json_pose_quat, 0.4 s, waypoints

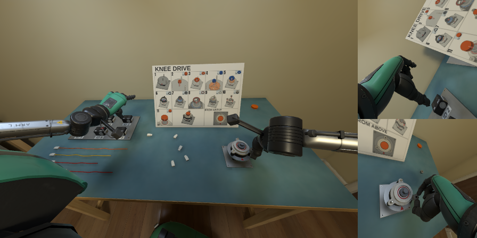R 444 -112 68, -1 0 -100, 95 -32 -1, 3, tips 15 32 107, 18 58 107, 7 44 66, -10 41 59, -21 40 54. L 458 435 133, 63 33 -70, -77 24 -59, 69, tips 15 12 123, 15 -101 125, 7 -43 75, -10 -40 66, -21 -39 60. Base. Head 22 36. Camera 134 32 453, 67 30 -67, 37 -93 -5
{"right": {"position": [0.444, -0.112, 0.068], "rotation": [0.005, -0.811, -0.585, 0.004], "gripper": 0.003, "thumb": [0.015, 0.032, 0.107], "index": [0.018, 0.058, 0.107], "middle": [0.007, 0.044, 0.066], "ring": [-0.010, 0.041, 0.059], "little": [-0.021, 0.040, 0.054]}, "left": {"position": [0.458, 0.435, 0.133], "rotation": [0.374, -0.611, 0.692, -0.095], "gripper": 0.069, "thumb": [0.015, 0.012, 0.123], "index": [0.015, -0.101, 0.125], "middle": [0.007, -0.043, 0.075], "ring": [-0.010, -0.040, 0.066], "little": [-0.021, -0.039, 0.060]}, "base": [0.000, 0.000, 0.000], "head": [0.384, 0.627]}

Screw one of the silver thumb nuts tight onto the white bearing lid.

{"right": {"position": [0.444, -0.108, 0.069], "rotation": [-0.004, -0.967, -0.256, 0.006], "gripper": 0.000, "thumb": [0.016, 0.035, 0.106], "index": [0.019, 0.056, 0.106], "little": [-0.021, 0.041, 0.053]}, "left": {"position": [0.459, 0.436, 0.132], "rotation": [0.373, -0.611, 0.692, -0.095], "gripper": 0.070, "index": [0.015, -0.105, 0.124]}}
